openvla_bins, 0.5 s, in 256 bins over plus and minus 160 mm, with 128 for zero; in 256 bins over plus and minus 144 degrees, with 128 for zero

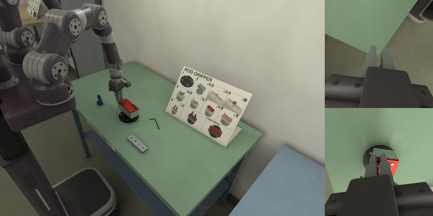R -252 -55 1186, -3 79 61, 47 -53 71, 9. L -560 -325 1231, -3 79 61, -45 53 -71, 13. Base. Camera 1602, 3 -79 -62

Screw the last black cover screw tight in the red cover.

134 126 131 126 172 163 1 128 128 128 128 128 128 37 128 128 128
